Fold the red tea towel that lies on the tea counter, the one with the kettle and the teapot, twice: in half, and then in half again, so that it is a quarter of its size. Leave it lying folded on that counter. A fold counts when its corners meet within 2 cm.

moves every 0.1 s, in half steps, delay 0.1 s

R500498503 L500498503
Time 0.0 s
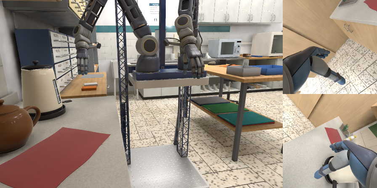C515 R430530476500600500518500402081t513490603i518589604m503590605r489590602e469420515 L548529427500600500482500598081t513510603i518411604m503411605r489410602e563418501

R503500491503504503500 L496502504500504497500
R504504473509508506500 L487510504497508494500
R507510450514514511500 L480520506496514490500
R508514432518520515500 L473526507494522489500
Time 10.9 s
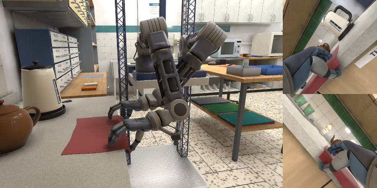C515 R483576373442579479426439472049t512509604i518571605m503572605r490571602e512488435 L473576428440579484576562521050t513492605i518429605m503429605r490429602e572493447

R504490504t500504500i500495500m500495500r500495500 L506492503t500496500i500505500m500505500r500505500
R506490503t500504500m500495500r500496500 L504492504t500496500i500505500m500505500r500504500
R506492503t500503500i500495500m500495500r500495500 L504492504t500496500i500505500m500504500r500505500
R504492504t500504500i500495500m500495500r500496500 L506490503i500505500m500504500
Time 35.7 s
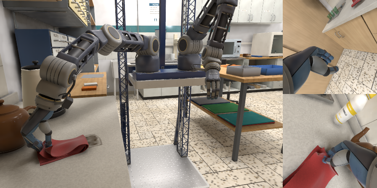C515 R431569361518598510415521452000t513530605i520541605m504542606r489538603e464494446 L571554433496599483524517595024t512479604i518442605m503442605r489442602e601435481

hold
R501496501
hold
hold
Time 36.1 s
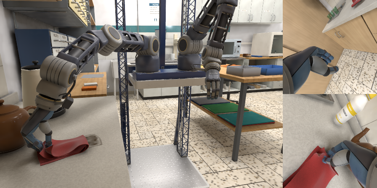C515 R432569360518598510415521452000t513530605i520541605m504542606r489538603e464495446 L571554433496599483524517595024t512479604i518442605m503442605r489442602e601435481

R504498501
R508498500
R508496500t501514496i498495498m500496498r500502500
Rt500507498i498501500m500502499r500506500
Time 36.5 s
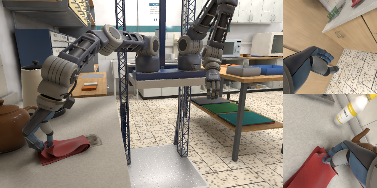C515 R433569360518598510415521452000t513530605i520541605m504542606r489538603e465495446 L571554433496599483524517595024t512479604i518442605m503442605r489442602e601435481

R500494503t499498499i499511501m500508499r500510500
R500492503t500500499i499506499m500505498r500510501
Rt500493500i499512499m500510499r500511500
R500492503t500495500i499505499m500505500r500507499
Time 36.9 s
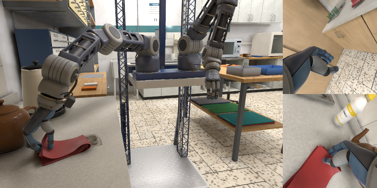C515 R433568360518598510415521452006t513530604i518549605m504548605r489548603e465494446 L571554433496599483524517595024t512479604i518442605m503442605r489442602e601435481

R499476501t500494500i500506500m500506500r500507499
R499458501m500503500
R496450510496500507500
R496452521492500514500
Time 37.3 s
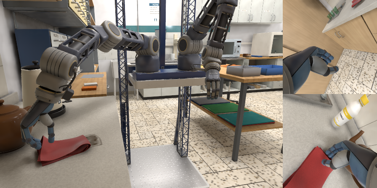C515 R433563360518598510415520452018t513524604i518555605m504555605r489555602e465491446 L571554433496599483524517595024t512479604i518442605m503442605r489442602e601435481

R497468531489500520500t500499500
R497490537489500523500
R499514533490500518500
R500530523493500510500
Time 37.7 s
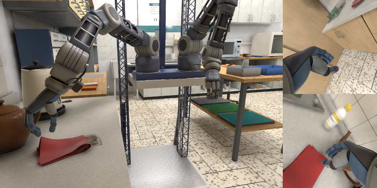C515 R431557365504600502413505451020t513523604i518556605m504556605r489556602e463474451 L571554433496599483524517595024t512479604i518442605m503442605r489442602e601435481

R500542511497500506500
R500546506
R501542501
R501532501
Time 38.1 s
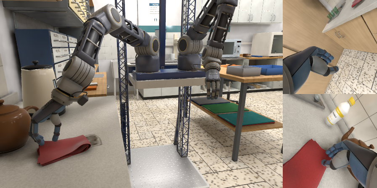C515 R431566368499600499413499451020t513523604i518556605m504556605r489556602e465474450 L571554433496599483524517595024t512479604i518442605m503442605r489442602e601435481

R501516501
hold
R499498501
hold
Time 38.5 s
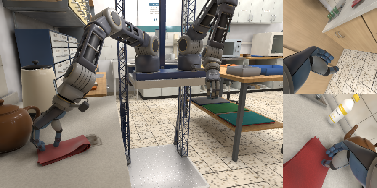C515 R431570368499600499413499451020t513523604i518556605m504556605r489556602e465477449 L571554433496599483524517595024t512479604i518442605m503442605r489442602e601435481

R500494503t500493500i500507500m500507500r500506500
R503474503t500481501i499521500m500518501r500518500
R506450506t500481500i499522500m500518501r500518500
R518430513499500501500i500514500m500513500r500514500
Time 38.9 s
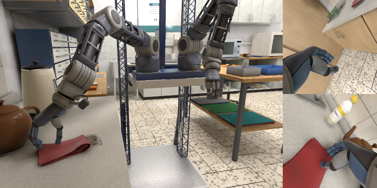C515 R431567368499600499413499451042t513513605i518568606m504566606r489567602e465476450 L571554433496599483524517595024t512479604i518442605m503442605r489442602e601435481

R538424521497500503500i500504499
R567438529497500506500i500499500r500502500
R586460538496500507500i500499500m500501500
R595472543494500509500
